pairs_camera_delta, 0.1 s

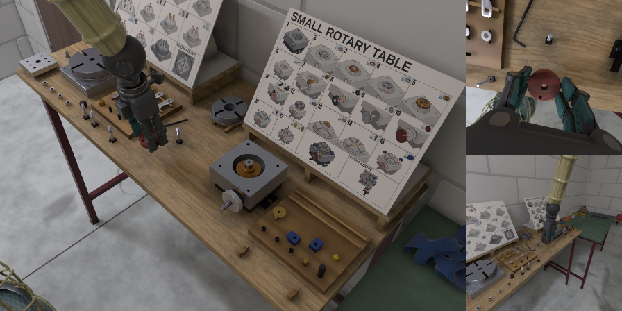R -202 -50 1032, 7 64 76, 64 56 -53, 56. Base. Camera 1650, 0 -70 -71

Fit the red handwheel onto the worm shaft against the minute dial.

position x=+14 y=+9 z=-24 rotation rx=+5.0 ry=+3.4 rz=-4.5 grip=-12
